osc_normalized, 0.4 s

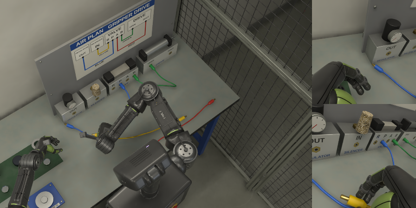R 443 -100 82, 24 11 -96, 53 -85 4, 11, tips 15 34 124, 24 59 125, 6 59 124, -10 42 56, -22 42 51. L 516 89 124, -27 -60 -76, -96 20 19, 30, tips 15 -24 124, 24 -69 125, 6 -69 125, -10 -40 66, -21 -39 60. Base. Camera -228 342 1856, 30 -38 -88, -70 -71 6

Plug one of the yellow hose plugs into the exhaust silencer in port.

[0.288, -0.296, 0.086, 0.101, -0.037, -0.392, 1.00, 0.000, 0.000, 0.000, 0.000, 0.000, 0.000, 0.000, 0.000, 0.000, 0.000, 0.000, 0.000, 0.000, 0.000, 0.000, 0.000, 0.000, 0.000, 0.000, 0.000, 0.000, 0.38, 0.000, 0.000, 0.000, 0.000, 0.000, 0.000, 0.000, 0.000, 0.000, 0.000, 0.000, 0.000, 0.000, 0.000, 0.000, 0.000, 0.000, 0.000]
